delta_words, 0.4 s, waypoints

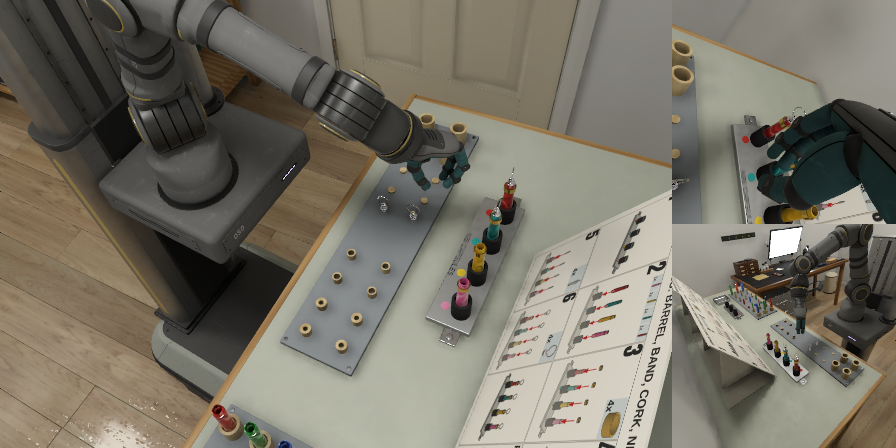R 63 648 534, 1 100 -1, 96 -1 27, 15, tips 13 26 104, 20 53 105, 5 53 105. Base. Camera 1636, -9 80 59, 99 12 0

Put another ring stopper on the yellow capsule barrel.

R left 30 down 67 away 36 ccw 34 tipleft 1 open 2t500499500i500501500m500501500 B500500500
